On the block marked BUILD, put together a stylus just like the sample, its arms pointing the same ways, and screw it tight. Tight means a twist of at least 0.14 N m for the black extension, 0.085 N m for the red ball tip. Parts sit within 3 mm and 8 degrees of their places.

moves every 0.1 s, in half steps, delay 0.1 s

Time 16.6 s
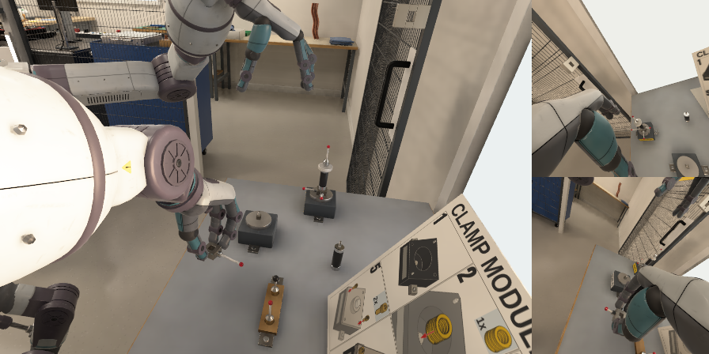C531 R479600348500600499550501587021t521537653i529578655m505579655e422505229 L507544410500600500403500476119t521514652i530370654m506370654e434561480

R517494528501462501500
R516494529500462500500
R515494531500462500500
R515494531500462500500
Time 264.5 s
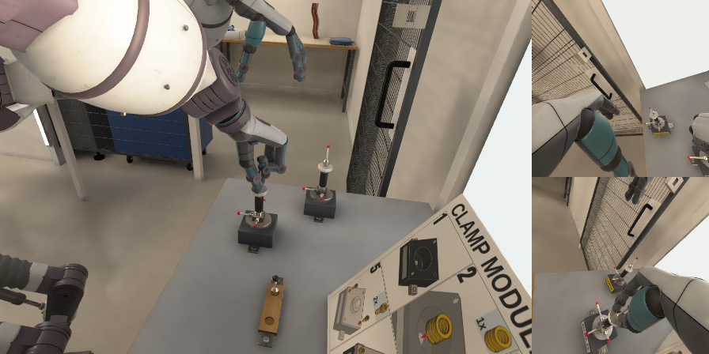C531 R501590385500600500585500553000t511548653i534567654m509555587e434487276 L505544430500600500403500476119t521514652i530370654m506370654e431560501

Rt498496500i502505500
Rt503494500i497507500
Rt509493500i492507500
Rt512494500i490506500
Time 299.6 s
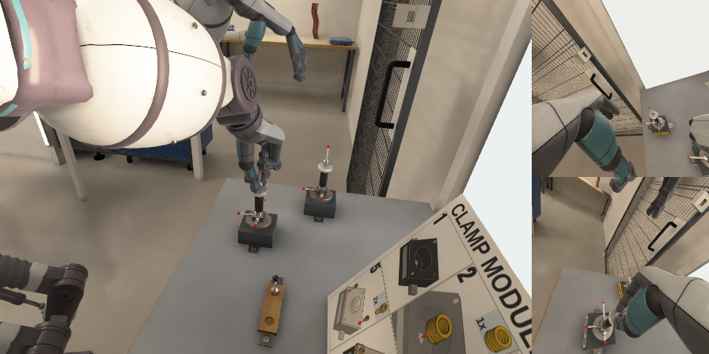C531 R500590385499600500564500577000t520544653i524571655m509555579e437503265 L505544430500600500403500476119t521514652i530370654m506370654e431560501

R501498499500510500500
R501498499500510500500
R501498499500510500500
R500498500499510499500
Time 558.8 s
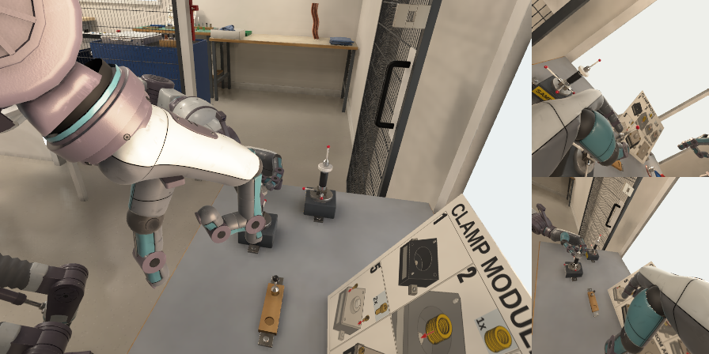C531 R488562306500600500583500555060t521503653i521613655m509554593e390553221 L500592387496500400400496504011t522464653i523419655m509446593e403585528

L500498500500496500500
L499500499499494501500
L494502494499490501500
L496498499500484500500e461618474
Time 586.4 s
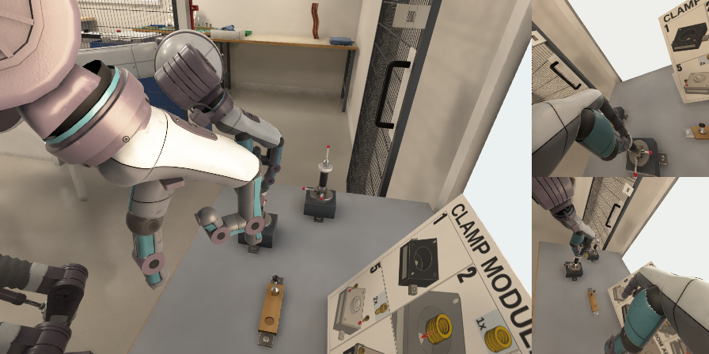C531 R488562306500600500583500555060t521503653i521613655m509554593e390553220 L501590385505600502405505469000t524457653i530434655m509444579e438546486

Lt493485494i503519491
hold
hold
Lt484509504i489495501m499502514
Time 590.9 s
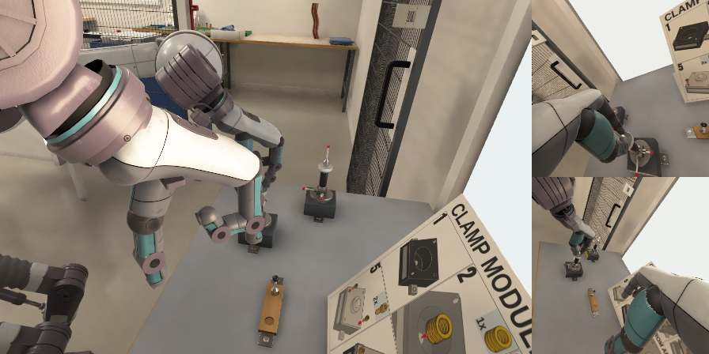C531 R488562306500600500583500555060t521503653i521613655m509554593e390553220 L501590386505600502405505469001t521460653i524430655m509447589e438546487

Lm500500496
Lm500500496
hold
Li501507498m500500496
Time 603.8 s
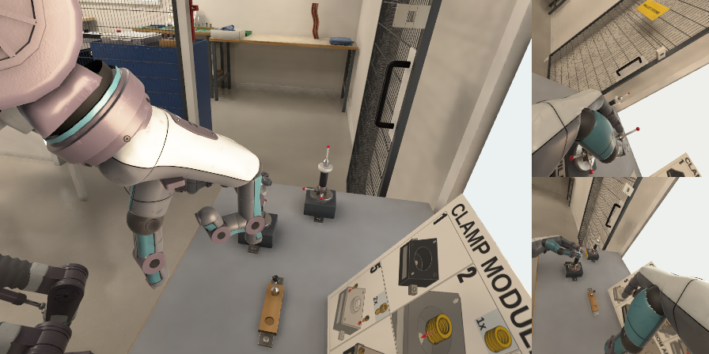C531 R488562306500600500583500555060t521503653i521613655m509554593e390553220 L500593386581500441441490420006t521461654i524423654m508446593e395645484

hold
L500502500
hold
hold
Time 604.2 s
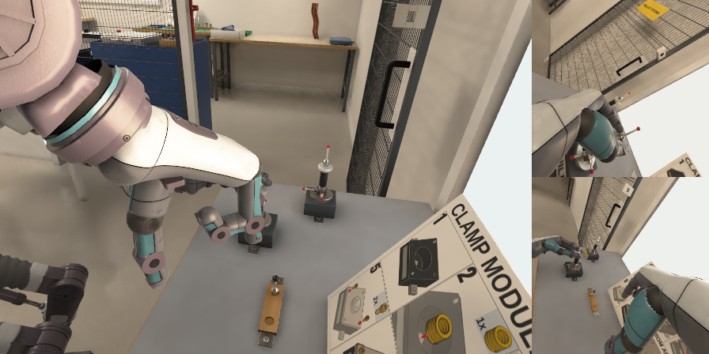C531 R488562306500600500583500555060t521503653i521613655m509554593e390553220 L500593386581500441441490420007t521461654i524423654m508446593e392648481

Lt500500499
L501502499
hold
L500502500i499498501
L500500500t500497500i500502500m500500498
Lt500495499i500503499m500501496
Li500504499
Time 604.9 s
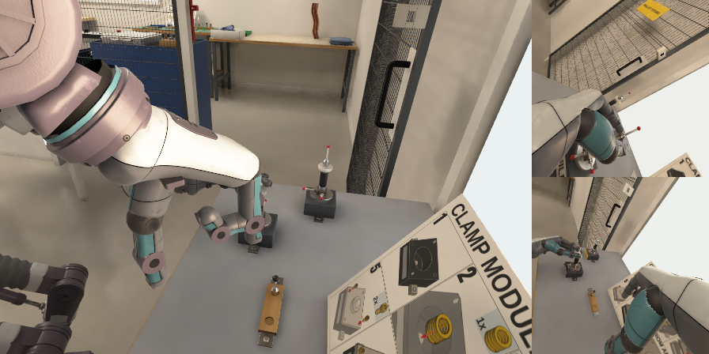C531 R488562306500600500583500555060t521503653i521613655m509554593e390553220 L500593386581500441441490420005t522460653i524423655m508446592e392648481

Lm500500496
Lm500500496
Lm500500496
Lt499495499i500502499m500500496
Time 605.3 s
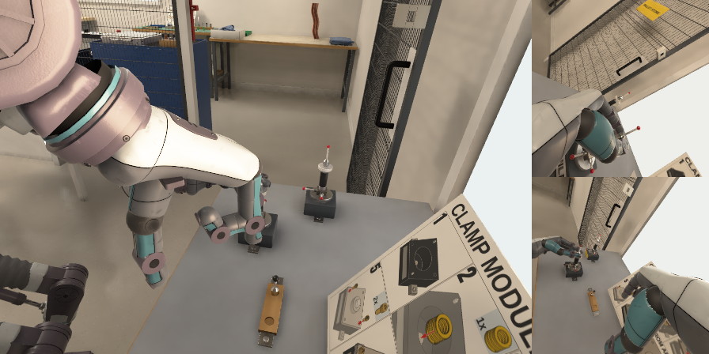C531 R488562306500600500583500555060t521503653i521613655m509554593e390553221 L500593386581500441441490420002t522458653i524426654m508446587e392648481

Lt500494499i501503499m500500496
Lm500500496
Lt500494498i500503499m500500496
Lt500494498m500499497
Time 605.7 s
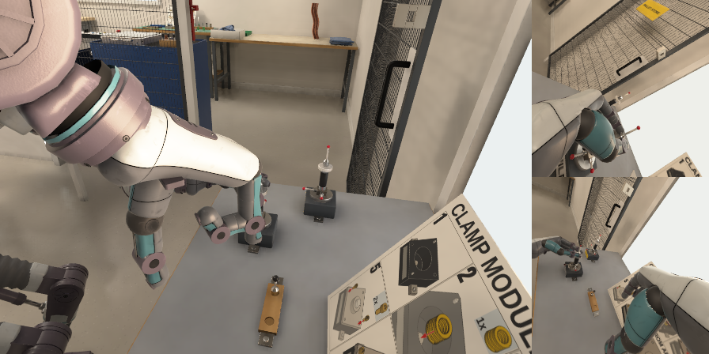C531 R488562306500600500583500555060t521503653i521613655m509554593e390553221 L500593386581500441441490420000t522458653i525428653m508446582e392648481

hold
Lm500499498
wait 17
L500500503t500491498i501505499m500500501
L499500504t501484495i502512496m500500502
Lt502478492i503518493m500500501
L497500503t502478492
L496498504t502478492i503518493
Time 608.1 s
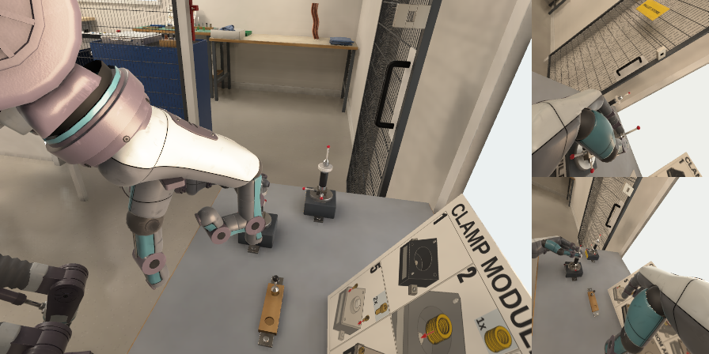C531 R488562306500600500583500555060t521503653i521613655m509554593e390553220 L500593386580500441441490420000t522456652i524429653m508445580e392648481

L494498506m500499499
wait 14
L493498507
L493500507500502500500
L493500507
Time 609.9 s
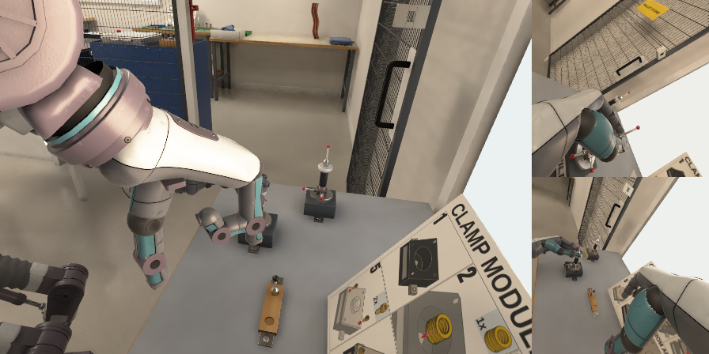C531 R488562306500600500583500555060t521503653i521613655m509554593e390553220 L500593386580500441441490420000t522456652i524429653m508444579e392648481

L494500509500504500500
L494500509500506500500
L494500509500506500500
L494500509500506500500
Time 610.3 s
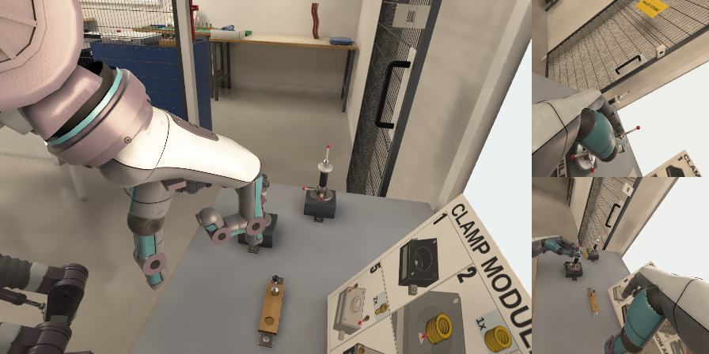C531 R488562306500600500583500555060t521503653i521613655m509554593e390553220 L500593386579500438439490422000t522456652i524428653m508444579e392648483

L494500509500508500500
L496500510500510500500
L496500510499510499500
L496500510499508499500
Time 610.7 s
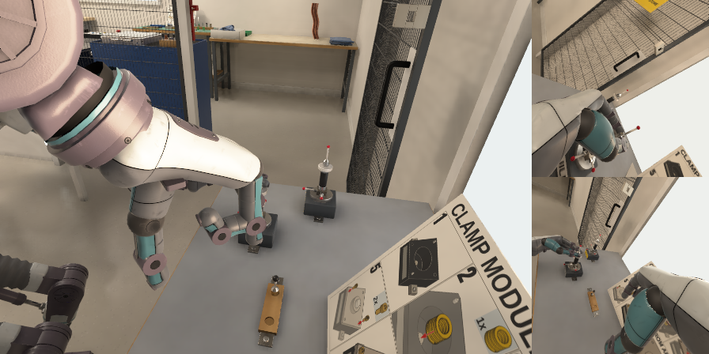C531 R488562306500600500583500555060t521503653i521613655m509554593e390553221 L500593386575501434435490425000t522456652i524429653m508444579e391646486

L494500509500508500500e493486530
L496500510500510500500
L496500510500510500500
L494500509499508501500
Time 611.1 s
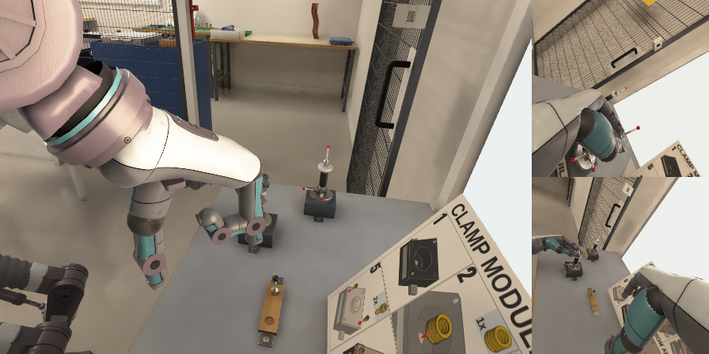C531 R488562306500600500583500555060t521503653i521613655m509554593e390553220 L500593386572500430431490429000t522456652i524429653m508444579e391644491

L494500509500506500500
L494500509500506500500
hold
hold
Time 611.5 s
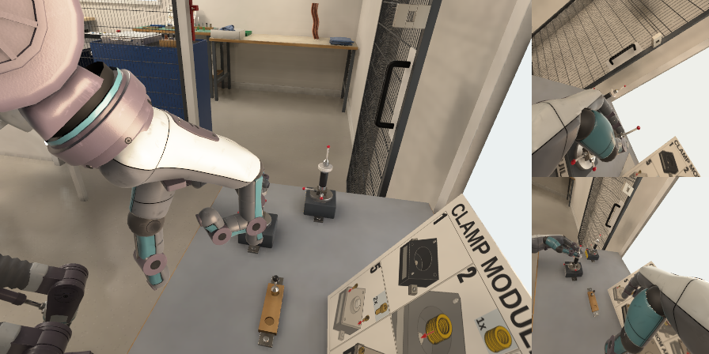C531 R488562306500600500583500555060t521503653i521613655m509554593e390553220 L500593386568500426427489433000t522456652i524429653m508444579e390643493

L494500509500502500500
L494500509500504500500
L494500509500504500500
L494500509500504500500
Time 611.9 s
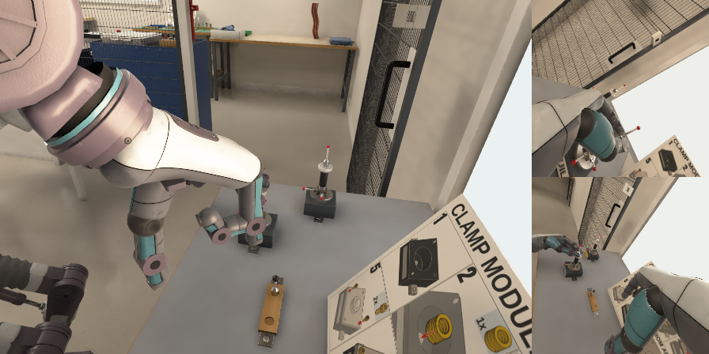C531 R488562306500600500583500555060t521503653i521613655m509554593e390553220 L500593386566500425426489434000t522456652i524429653m508444579e390642495

L496500507500504500500
hold
hold
L494500509500502500500
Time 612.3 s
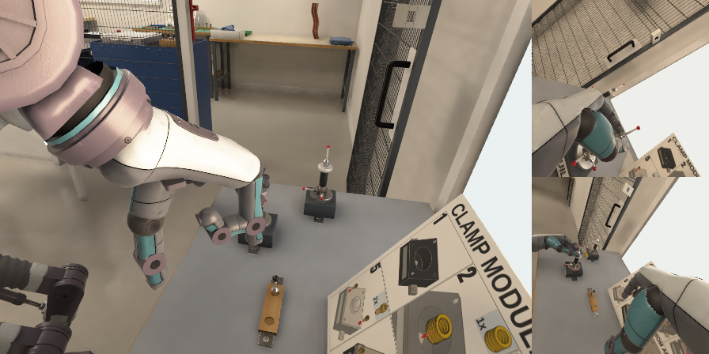C531 R488562306500600500583500555060t521503653i521613655m509554593e390553220 L500593386565500424424489436000t522456652i524429653m508444579e390641496

hold
hold
hold
hold
Lt503478492
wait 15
Lt505475490i504521491
Lt505474490i504522491
Lt504473490i504523491
hold
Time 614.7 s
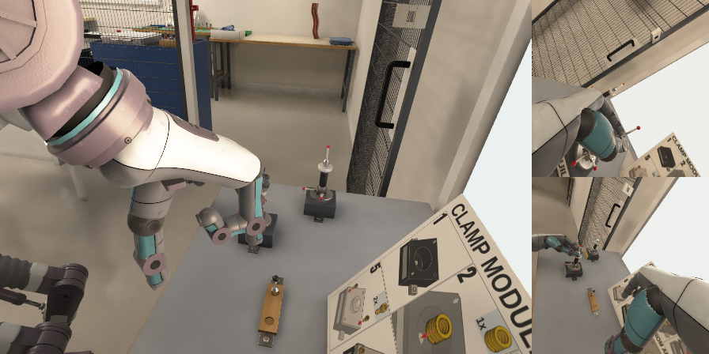C531 R488562306500600500583500555060t521503653i521613655m509554593e390553220 L500593386564501423424489436000t522455653i524429654m508444579e390641496

hold
L494500509
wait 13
L496500510
L496498510500502500500
L496498510500504500500
L496500510499504499500
L496500510499506499500
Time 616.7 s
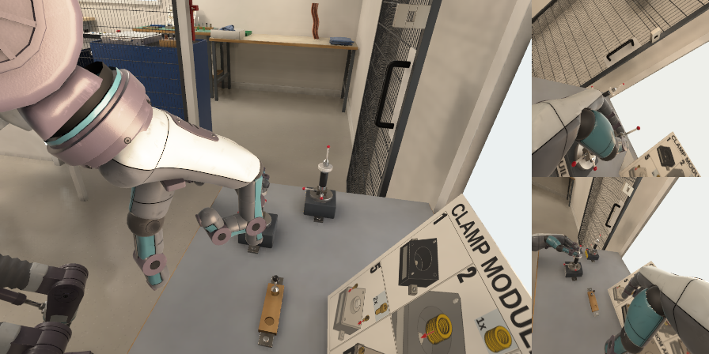C531 R488562306500600500583500555060t521503653i521613655m509554593e390553220 L500593386563501422423489437000t522456653i524429654m508444579e390640497

L496500510500508500500e496484527
L495498511500508500500
L495498511500508500500
L496498510500508500500
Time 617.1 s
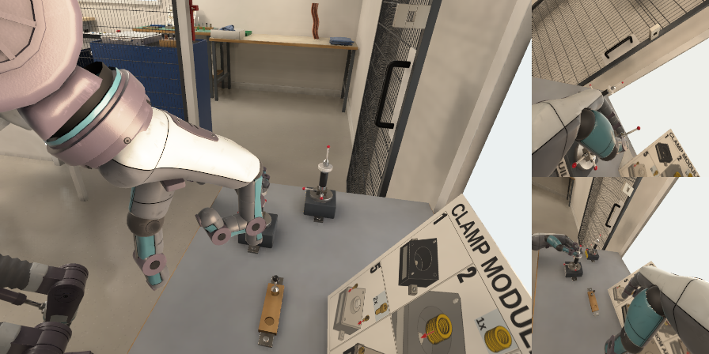C531 R488562306500600500583500555060t521503653i521613655m509554593e390553220 L500593386560500420420489441000t522456653i524429654m508444579e390638500

L496498510500508500500
hold
L496500510500504500500
L494500509500504500500
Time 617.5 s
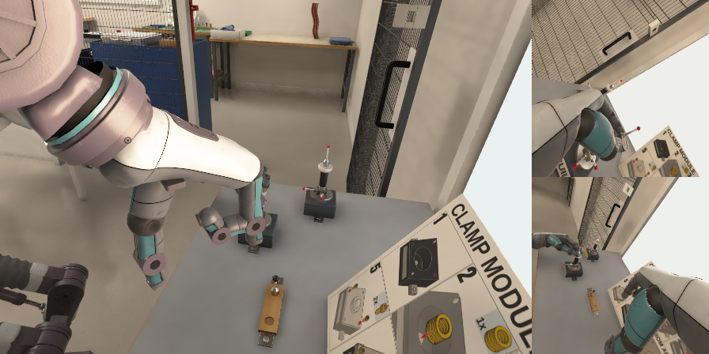C531 R488562306500600500583500555060t521503653i521613655m509554593e390553220 L500593386556500417418489444000t522456653i524429654m508444579e389637503

L496500510500504500500
L496500510500504500500
L496500510500506500500
L497498509500508500500
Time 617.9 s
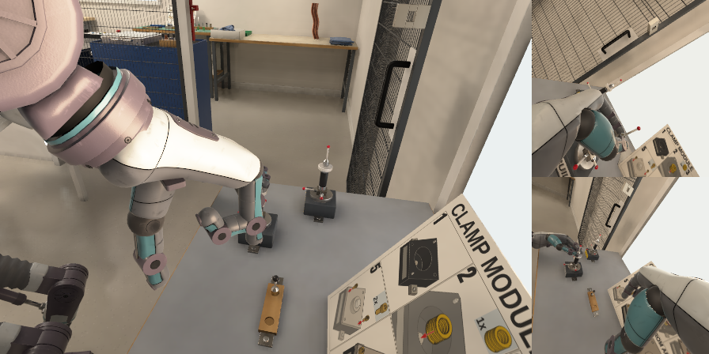C531 R488562306500600500583500555060t521503653i521613655m509554593e390553221 L500593386554500416416489446000t522456653i524429654m508444579e389635504

L497498509500510500500
L497498509500510500500e498478525
L497500509500508500500
L499500507499508499500
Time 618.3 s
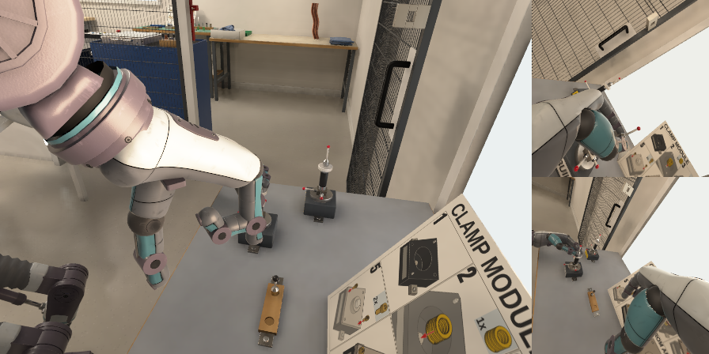C531 R488562306500600500583500555060t521503653i521613655m509554593e390553221 L499593387549500413413489451000t522455653i524428654m508444579e389632508

L499500507499506499500
L499498507500506500500
hold
L499498507500504500500
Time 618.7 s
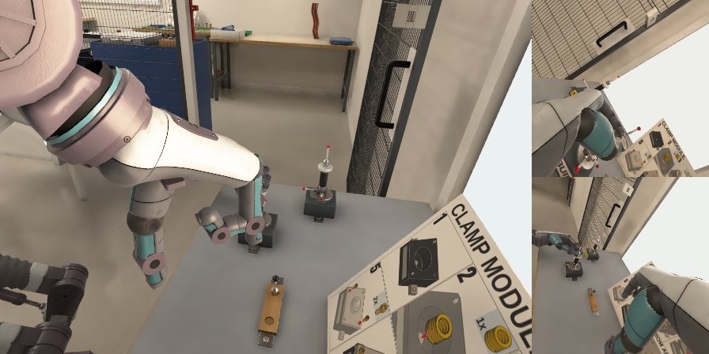C531 R488562306500600500583500555060t521503653i521613655m509554593e390553220 L499593387545500411411489455000t522455653i524428654m508444579e389631510

hold
hold
hold
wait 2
Lt506473489i505524489
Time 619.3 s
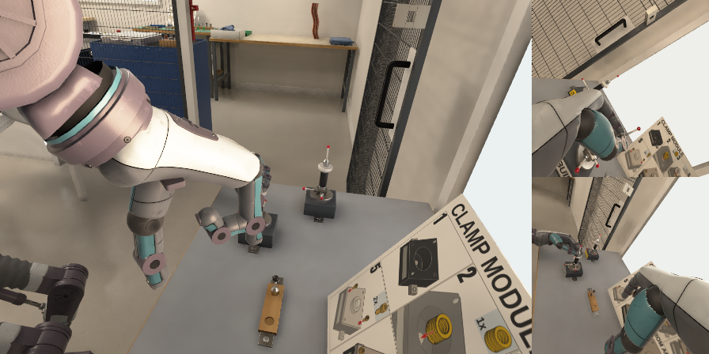C531 R488562306500600500583500555060t521503653i521613655m509554593e390553220 L499593387544500410411489456000t522455653i524428654m508444579e389629511

hold
hold
hold
Lt507473489i492520490
hold
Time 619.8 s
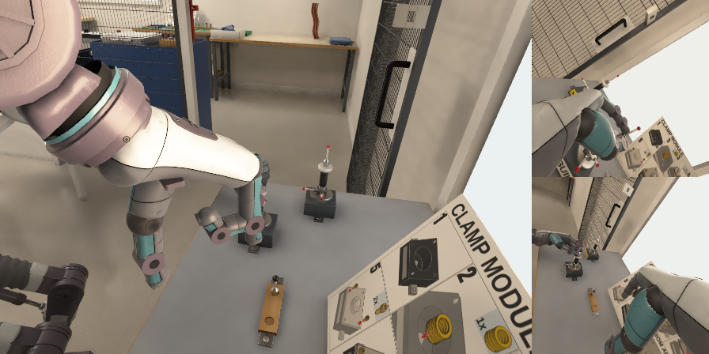C531 R488562306500600500583500555060t521503653i521613655m509554593e390553221 L499593387544500410411489457000t522455653i537434653m508444579e389629511

hold
Lt508472488i492521489
hold
Lt510473488i495522489
Lt499478490i502519491
